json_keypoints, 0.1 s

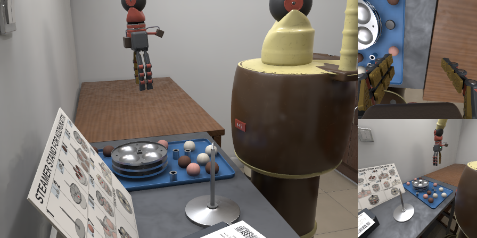R 449 -258 230, -5 0 -100, -4 -100 0, 94. Camera 799 912 490, -37 -88 -31, -92 39 -2
{"arm": {"points": [454.1, -258.1, 350.0, 451.1, -201.6, 229.8, 446.0, -315.4, 230.4]}}

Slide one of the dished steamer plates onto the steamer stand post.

{"arm": {"points": [479.7, -212.7, 339.1, 474.4, -174.9, 219.4, 469.1, -248.7, 219.2]}}
